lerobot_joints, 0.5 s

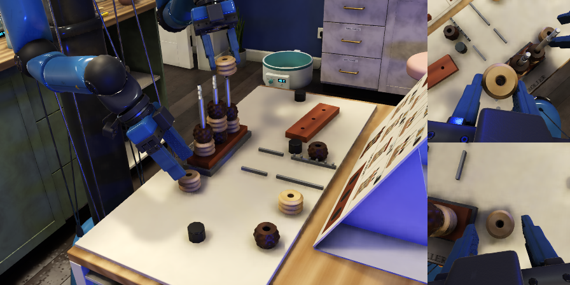R joints 2 -1 104 21 -77 -39, 526 -153 69, 44 33 -84, 61 -79 0, 62. L joints -23 -2 132 1 -97 -13, 459 51 206, 49 -23 -84, -57 -82 -10, 44. Torso joints 780. Base. Camera 1149 -620 559, -64 58 -50, 70 71 -7
{"right_j1.pos": 1.8, "right_j2.pos": -0.9, "right_j3.pos": 104.0, "right_j4.pos": 20.8, "right_j5.pos": -77.0, "right_j6.pos": -39.2, "right_grip.pos": 66, "left_j1.pos": -22.8, "left_j2.pos": -2.0, "left_j3.pos": 131.6, "left_j4.pos": 1.3, "left_j5.pos": -96.9, "left_j6.pos": -13.0, "left_grip.pos": 46, "t1.pos": 780.0, "forward.pos": 0.0, "left.pos": 0.0, "turn_left.pos": 0.0}

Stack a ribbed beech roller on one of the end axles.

{"right_j1.pos": 1.8, "right_j2.pos": -1.0, "right_j3.pos": 104.0, "right_j4.pos": 20.8, "right_j5.pos": -77.0, "right_j6.pos": -39.2, "right_grip.pos": 66, "left_j1.pos": -23.4, "left_j2.pos": -3.1, "left_j3.pos": 130.7, "left_j4.pos": 1.0, "left_j5.pos": -94.9, "left_j6.pos": -12.5, "left_grip.pos": 36, "t1.pos": 780.0, "forward.pos": 0.0, "left.pos": 0.0, "turn_left.pos": 0.0}
